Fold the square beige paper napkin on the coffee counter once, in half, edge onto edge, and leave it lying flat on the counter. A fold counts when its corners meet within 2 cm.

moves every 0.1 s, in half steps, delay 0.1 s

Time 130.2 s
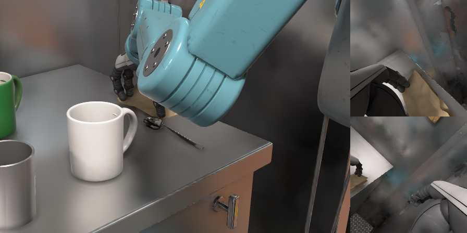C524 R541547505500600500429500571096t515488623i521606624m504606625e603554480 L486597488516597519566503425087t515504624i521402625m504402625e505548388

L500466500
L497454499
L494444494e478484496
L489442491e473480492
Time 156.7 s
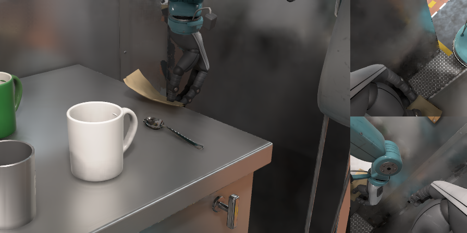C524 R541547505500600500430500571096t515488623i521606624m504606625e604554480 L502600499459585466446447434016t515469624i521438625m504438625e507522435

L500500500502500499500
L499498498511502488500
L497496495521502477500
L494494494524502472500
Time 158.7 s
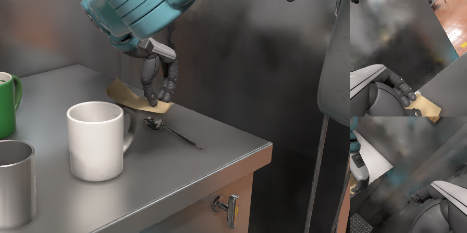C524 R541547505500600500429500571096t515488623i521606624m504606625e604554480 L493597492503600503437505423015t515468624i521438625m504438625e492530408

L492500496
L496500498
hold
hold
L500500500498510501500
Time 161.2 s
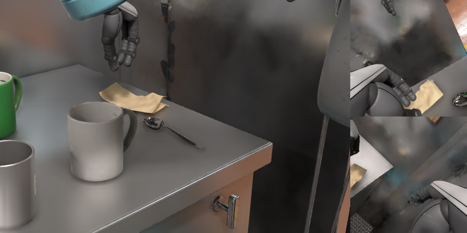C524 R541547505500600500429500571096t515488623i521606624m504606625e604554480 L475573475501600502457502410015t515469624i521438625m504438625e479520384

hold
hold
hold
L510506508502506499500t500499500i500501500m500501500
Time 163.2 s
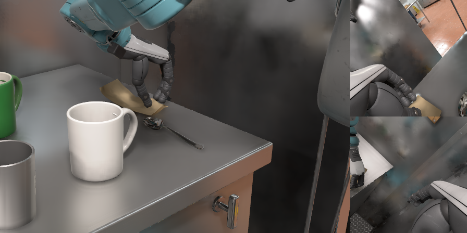C524 R541547505500600500430500571096t515488623i521606624m504606625e604554480 L491597490507600505421509439013t515467625i521439625m504439625e494528415

L510502508496492505500
L513500513498486501500e498502489
L519500518500480500500e497504488
L523500521500478500500e497506488
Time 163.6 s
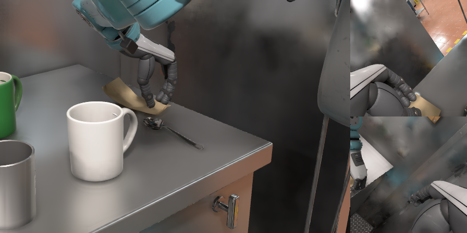C524 R541547505500600500429500571096t515488623i521606624m504606625e604554480 L494597492503600502426504433013t515467625i521439625m504439625e493529413

L526500521500478500500
L522500519
L520500516
L515502512
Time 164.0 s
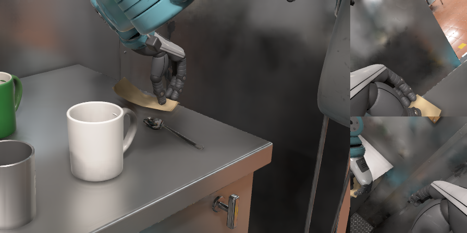C524 R541547505500600500430500571096t515488623i521606624m504606625e604554480 L498597496503600503434504425013t515467625i521439625m504439625e494530413

L511500509
L505500504
hold
L500500500500498500500
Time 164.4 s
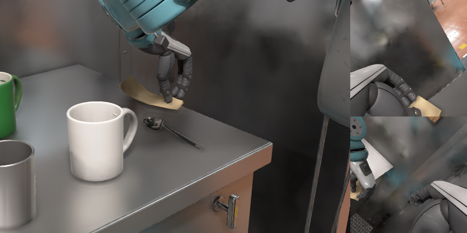C524 R541547505500600500429500571096t515488623i521606624m504606625e603554480 L500597497503600503434504425013t515467625i521439625m504439625e494530414

hold
hold
hold
L501502502494500506500
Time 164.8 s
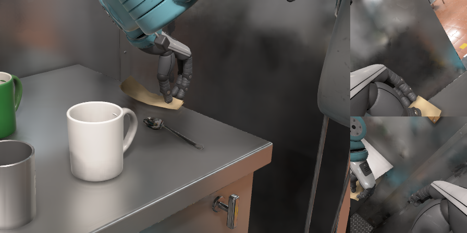C524 R541547505500600500430500571096t515488623i521606624m504606625e604554480 L501597497503600503435504424013t515467625i521439625m504439625e494530413

L504502502489500512500
L504502502488500515500
L505502504487500516500
L505504504483500521500
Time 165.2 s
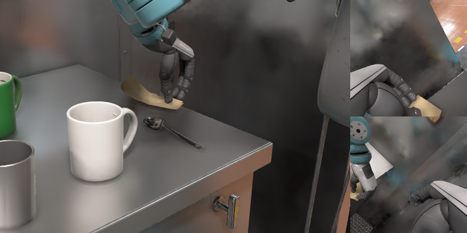C524 R541547505500600500430500571096t515488623i521606624m504606625e604554480 L501598498493600494435491425013t515467625i521439625m504439625e495528417

L504506507479500526500
L506506506476498528500
L506506506477498530500
L505506504477498530500
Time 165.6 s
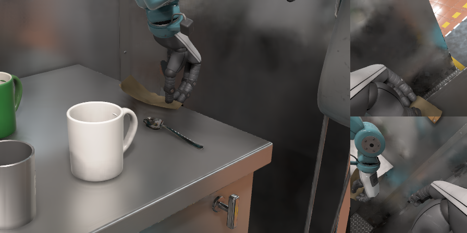C524 R541547505500600500430500571096t515488623i521606624m504606625e603554480 L501599498473594478440466428013t515467625i521439625m504439625e498524425

L505508504477498527500
L503506505478498522500
L502506503479498519500t500501499
L502504503484498516500
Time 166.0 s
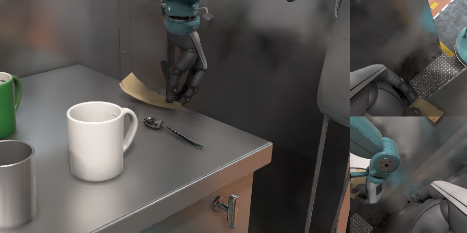C524 R541547505500600500430500571096t515488623i521606624m504606625e603554480 L501600498459583463448445434013t515467625i521439625m504439625e508521436

L501504502489498512500
hold
L500502500497500502500
Lt500496499i500503499m500501500
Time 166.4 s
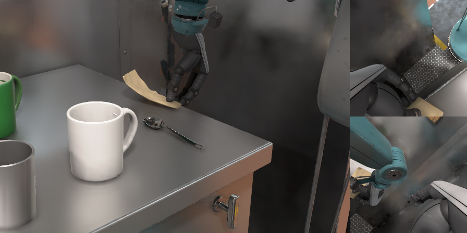C524 R541547505500600500430500571096t515488623i521606624m504606625e603554480 L501600498455579458452439437014t515468624i521439625m504439625e513520440

L500500500t501492498i500505498m500502499
Lt501492498
hold
hold
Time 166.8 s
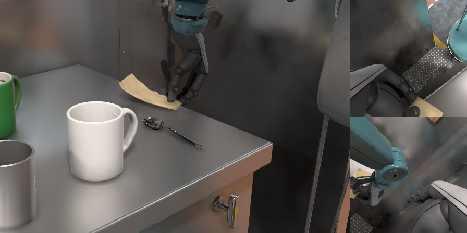C524 R541547505500600500429500571096t515488623i521606624m504606625e604554480 L501600498455579458452439437007t516464623i521442624m504440624e513520440

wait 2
L500498500509502492500t500496499i500502500
L500496500518502483500t500497499m500501500
L497494495523502477500e436508447
L497494495526502473500t500498500i500501500
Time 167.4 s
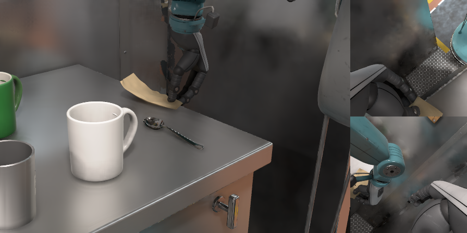C524 R541547505500600500429500571096t515488623i521606624m504606625e604554480 L502600499460585465447448433007t515464623i521442624m504440625e505522433

L495492496526502471500t500499500
L495494496526502471500
L493494493524502472500t500499500i499500500m500501500
L493494493523502470500t500501500
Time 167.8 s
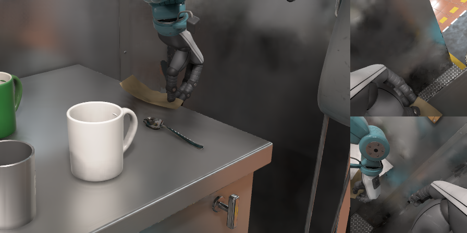C524 R541547505500600500429500571096t515488623i521606624m504606625e604554480 L501598498479596483438473426008t515464623i521442625m504440625e496525421

L491494494523502470500i500499500
L493496493523500470500
L493496493524500472500
L493496493527500475500t500502501i500498501m500498501
